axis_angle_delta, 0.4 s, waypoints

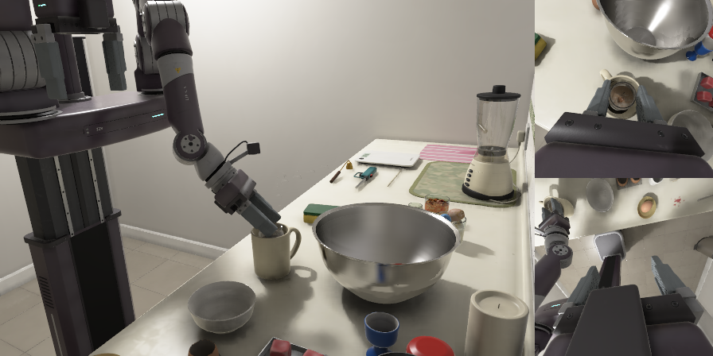R 340 -248 412, 0 0 -100, 0 -100 0, 94. L 483 13 111, 65 25 -72, 35 -93 0, 45. Camera 875 -653 457, -49 82 -31, 87 50 -5

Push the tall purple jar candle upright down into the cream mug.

right position: 0.0 0.0 0.0; rotation: -0.49 -0.87 -0.02 0.1
left position: 0.0 0.0 -0.7; rotation: -0.31 -0.73 -0.61 0.1; gripper: 3.0
